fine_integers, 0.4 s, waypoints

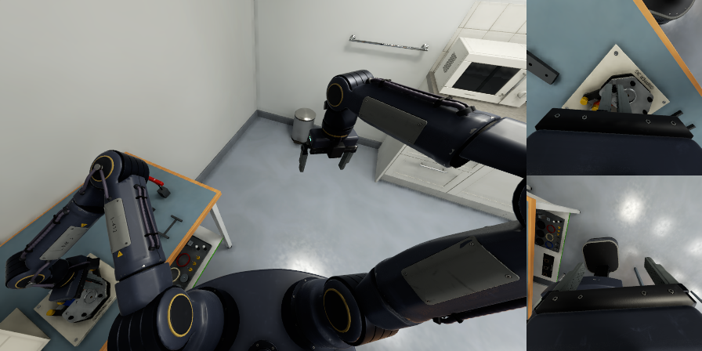R 394 -207 370, 0 0 -100, 0 -100 0, 110. L 198 544 69, 0 0 -100, -99 -15 0, 8. Base. Camera 48 -5 775, 62 -5 -78, -8 -100 0
39424,-20668,37025,31414,-16,-26,11000,19764,54384,6915,-23817,20425,-28,832,0,0,0

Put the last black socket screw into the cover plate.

39429,-20652,37025,31411,-15,-29,11000,19747,54476,5754,-23816,20429,-25,0,0,0,-1
